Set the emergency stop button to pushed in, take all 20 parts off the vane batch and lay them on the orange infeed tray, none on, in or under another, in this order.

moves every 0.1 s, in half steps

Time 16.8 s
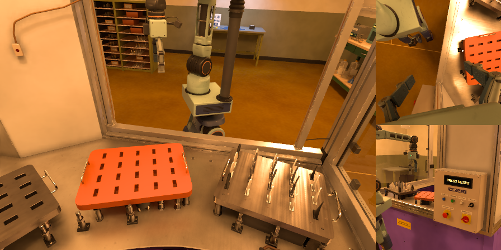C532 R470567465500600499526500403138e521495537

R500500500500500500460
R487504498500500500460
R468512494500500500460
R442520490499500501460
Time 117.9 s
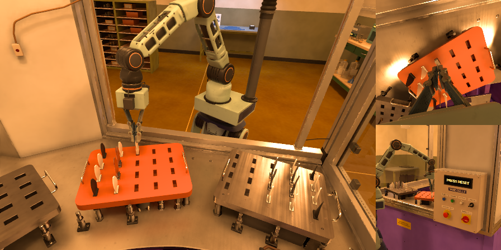C532 R454615406499599488600500491005e509509473

R500510500
R500510500
R500512500
R500512500
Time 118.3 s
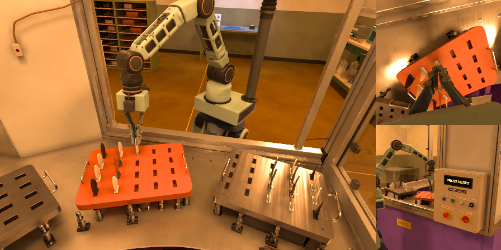C532 R454618406499599488600500491005e508509473

R500510500
R500510500
R500508500
R500506500500500500524
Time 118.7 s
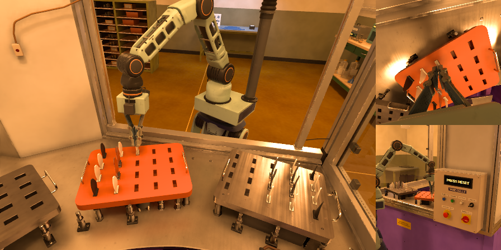C532 R454620406499599488600500491005e508510472

hold
hold
hold
hold
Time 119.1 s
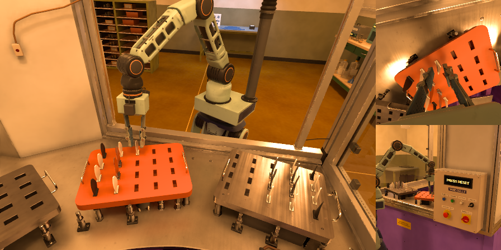C532 R454620406499599488600500491030e507510472

hold
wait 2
R503478500
R507456499500502500500
R530440494500504500500
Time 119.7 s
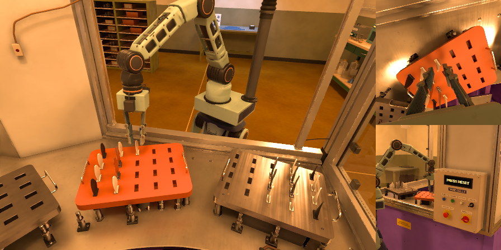C532 R454617405499599488600500491030e509509473

R559442487500506500500
R584462483500510500500
R599484481501512499500
R603494479501512499500
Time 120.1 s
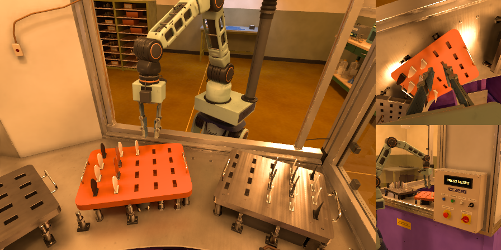C532 R469607403498599488599500485030e519503477

R604496478500512500500
R607494478500512500500
R603494479501512499500
R602496478501512499500
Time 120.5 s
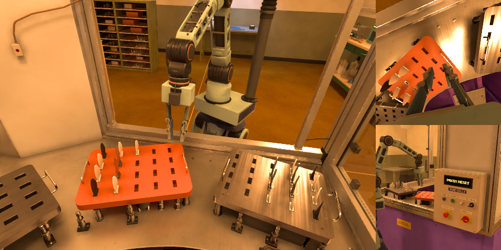C532 R495606397496599488597501475030e529500480

R602496478500512500500
R604494478500512500500
R606494480499512499500
R604494478499512499500
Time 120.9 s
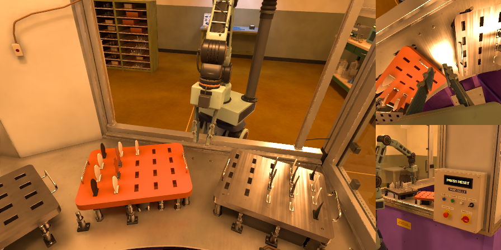C532 R515605393495599489594501467030e535500480

R604494478501512499500
R603494477501512499500
R604496478499512499500
R606496480499512499500
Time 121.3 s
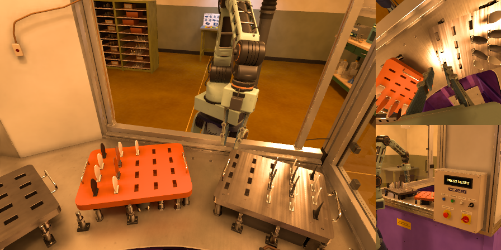C532 R538603388495599489591500458030e540500477

R604494478500512500500
R604494478500512500500
R602498478499512499500
R597502479499510499500
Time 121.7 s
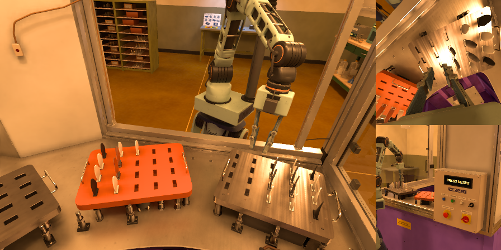C532 R564602383494599490586500448030e547503470

R584510483500508500500
R556516487500506500500
R529520493499504499500
R509512498
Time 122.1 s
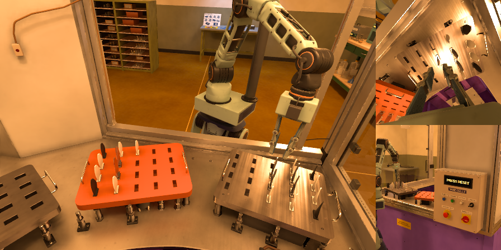C532 R577605380493599490583501444030e552507464

R503504500
hold
hold
R500516500
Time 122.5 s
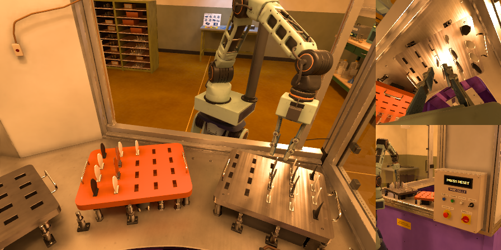C532 R578606380493599490583500444030e552507465

R497534500
R499550499
R499554499
R500544500
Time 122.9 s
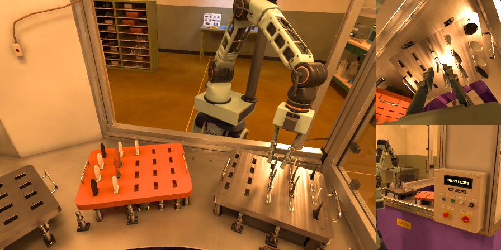C532 R578616380493599490583500444030e553509461

R500528500
hold
R500504500
hold
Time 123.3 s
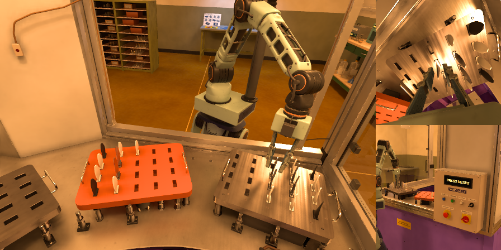C532 R578619380493599490583500444030e553510460

R500500500500500500470
hold
hold
hold
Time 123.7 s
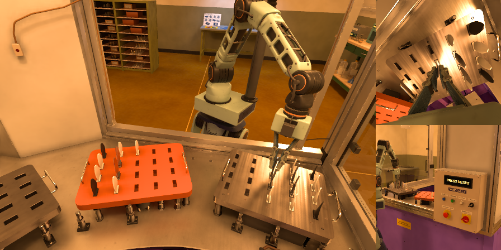C532 R578619380493599490583500444006e553510460

hold
hold
hold
hold
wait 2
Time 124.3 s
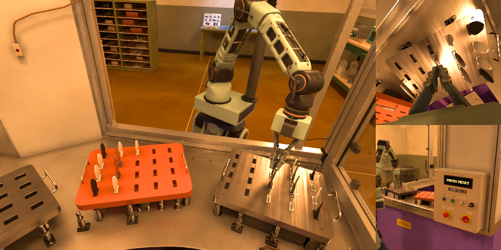C532 R578619380493599490583500444006e553510460

R500476500
R499450501
R489426502
R473416503500496500500
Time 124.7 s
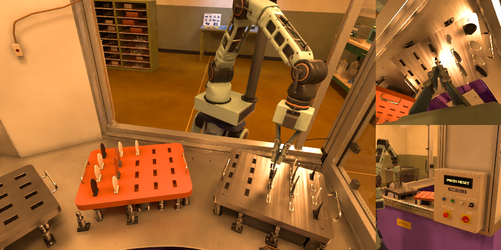C532 R577612380493599490583500444006e552507464

R439436507500492500500
R408468508501488499500
R392492509501486499500
R389500509501484501500
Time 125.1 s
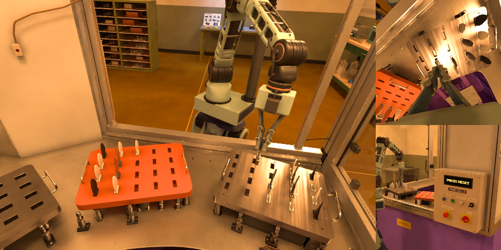C532 R559601382495599489587499452006e545503471

R389500512501484501500
R390500510501486501500
R392500509501486501500
R390502510501486501500
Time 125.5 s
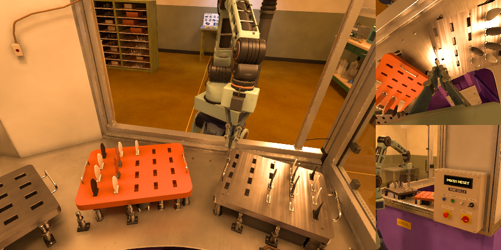C532 R534601384496599489593500462006e538502474

R390502510500486500500
R392500509499484501500
R389500509499484501500
R392500509500486500500
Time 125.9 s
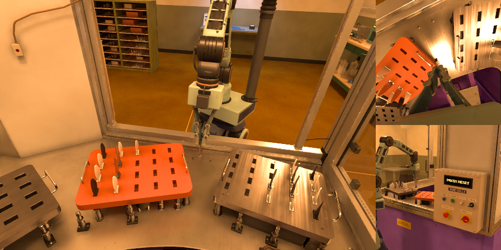C532 R510601386497599488596500473006e531502475

R390502510501486501500
R392502509501486501500
R390500510499484501500
R390500510499484501500
